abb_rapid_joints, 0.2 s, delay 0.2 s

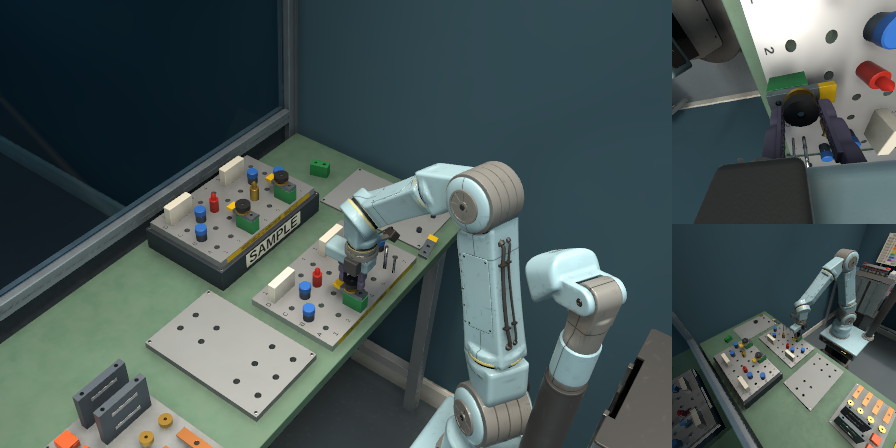R joints 34 15 19 121 -21 53 -116, 434 -123 951, 0 0 -100, 100 2 0, 34. Torso joints 449. Base. Camera -135 823 2070, 42 -63 -66, -81 -58 4
MoveAbsJ [34.1,15.0,18.8,120.7,-20.7,52.9,-116.3], vmax, fine, tool0;
g_MoveTo 34.4;
Set_torso [449.4];
Set_base [0.0,0.0,0.0];

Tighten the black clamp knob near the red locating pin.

MoveAbsJ [24.9,14.9,10.3,120.2,-18.3,53.2,-72.0], vmax, fine, tool0;
g_MoveTo 26.5;
